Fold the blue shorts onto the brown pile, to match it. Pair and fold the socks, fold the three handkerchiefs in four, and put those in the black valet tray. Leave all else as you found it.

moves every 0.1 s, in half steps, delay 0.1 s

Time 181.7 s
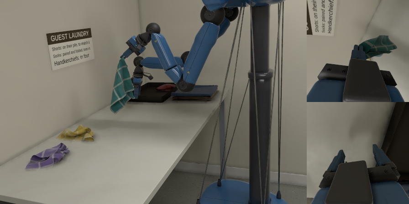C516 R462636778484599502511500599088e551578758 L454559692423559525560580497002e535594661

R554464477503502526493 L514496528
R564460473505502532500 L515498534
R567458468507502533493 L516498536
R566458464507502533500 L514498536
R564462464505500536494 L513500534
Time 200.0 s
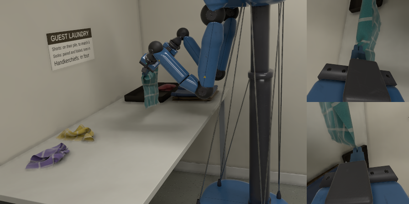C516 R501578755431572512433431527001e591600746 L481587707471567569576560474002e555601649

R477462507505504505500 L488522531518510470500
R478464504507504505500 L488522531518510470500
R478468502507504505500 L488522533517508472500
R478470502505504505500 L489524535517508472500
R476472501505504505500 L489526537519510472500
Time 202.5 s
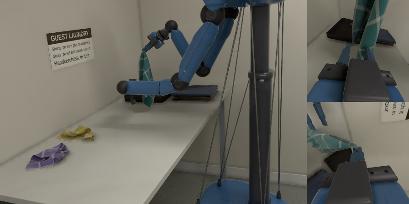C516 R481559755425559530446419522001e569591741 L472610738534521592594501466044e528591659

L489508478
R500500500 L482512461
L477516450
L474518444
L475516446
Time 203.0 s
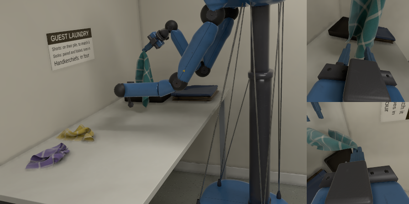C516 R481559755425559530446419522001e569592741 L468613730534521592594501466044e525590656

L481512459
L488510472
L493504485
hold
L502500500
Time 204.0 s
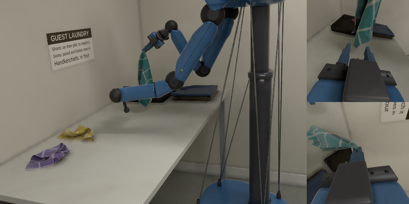C516 R481559755425559530446419522001e569592741 L464616719534521592594501466044e521588653

hold
hold
hold
hold
hold
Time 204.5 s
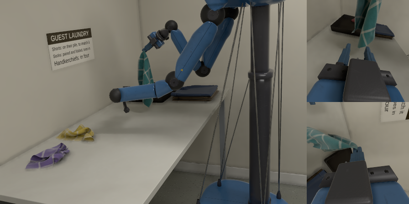C516 R481559755425559530446419522001e569592741 L464616719534521592594501466044e521588653

hold
hold
hold
hold
hold
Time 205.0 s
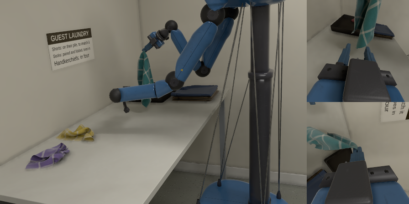C516 R481559755425559530446419522001e569592741 L464616719534521592594501466044e521588653

hold
hold
hold
hold
hold
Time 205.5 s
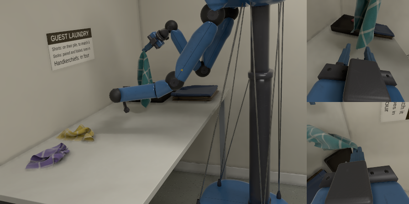C516 R481559755425559530446419522001e569592741 L464616719534521592594501466044e521588653

hold
hold
hold
hold
hold
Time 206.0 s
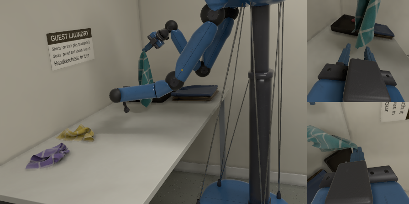C516 R481559755425559530446419522001e569592741 L464616719534521592594501466044e521588653

hold
hold
hold
hold
hold
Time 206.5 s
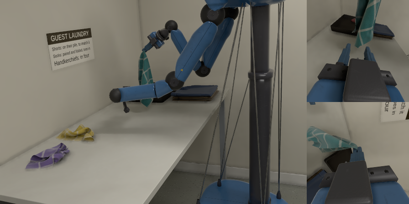C516 R481559755425559530446419522001e569592741 L464616719534521592594501466044e521588653

hold
hold
hold
hold
hold
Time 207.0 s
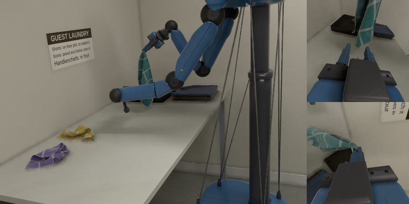C516 R481559755425559530446419522001e569592741 L464616719534521592594501466044e521588653

hold
hold
hold
hold
hold
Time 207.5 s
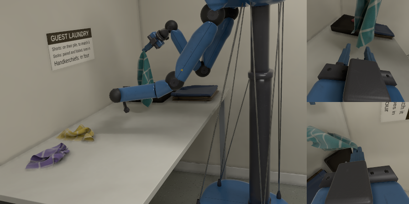C516 R481559755425559530446419522001e569592741 L464616719534521592594501466044e521588653

hold
hold
hold
hold
hold
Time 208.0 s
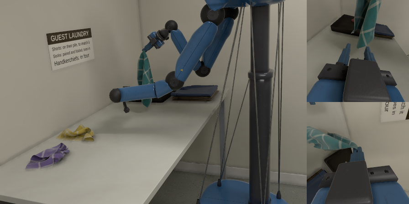C516 R481559755425559530446419522001e569592741 L464616719534521592594501466044e521588653

hold
hold
hold
hold
hold
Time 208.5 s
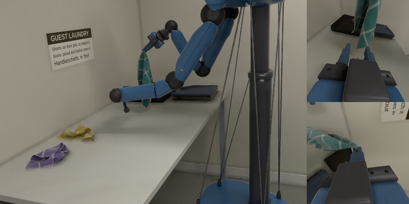C516 R481559755425559530446419522001e569592741 L464616719534521592594501466044e521588653

hold
hold
hold
hold
hold
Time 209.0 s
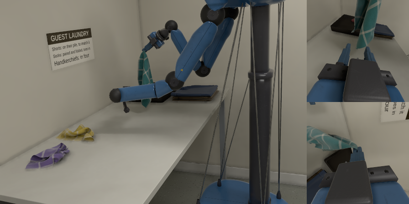C516 R481559755425559530446419522001e569592741 L464616719534521592594501466044e521588653

hold
hold
hold
hold
hold
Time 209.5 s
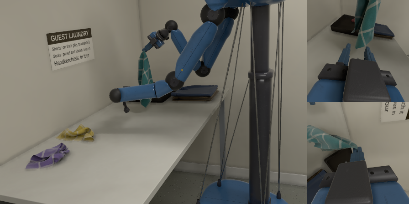C516 R481559755425559530446419522001e569592741 L464616719534521592594501466044e521588653

hold
hold
hold
hold
hold
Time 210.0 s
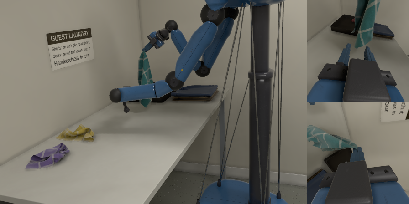C516 R481559755425559530446419522001e569592741 L464616719534521592594501466044e521588653

hold
hold
hold
hold
hold
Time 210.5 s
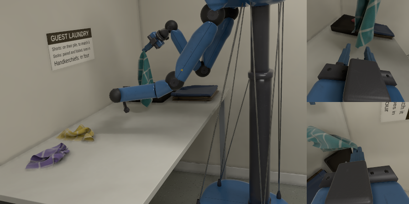C516 R481559755425559530446419522001e569592741 L464616719534521592594501466044e521588653

hold
hold
hold
hold
hold
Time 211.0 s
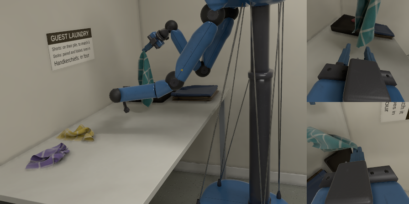C516 R481559755425559530446419522001e569592741 L464616719534521592594501466044e521588653

hold
hold
hold
R505500497 L504500507500504500503
R509500494 L505498513500508500497
R514498491 L508498521500510500500
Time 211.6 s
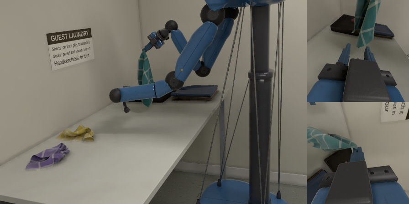C516 R481559755425559530446419522001e569592741 L464616719534521592594500465044e521587653

R520498488 L512498526500514500492
R523500483 L513498532500518500500
R523500483 L513498534500518500500
R521500485 L515498532500518498500
R521500485 L512498528498516500497
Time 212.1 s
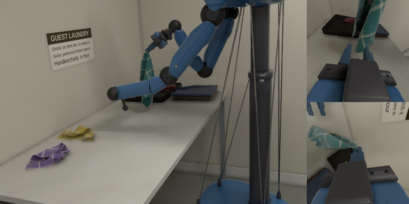C516 R487559751425559530446419522001e572593739 L467616728547520586588500452039e513581659

R516500489 L509498523498512500507
R511498492 L507498515500508500500
L504500507500504500500
L500500502
hold
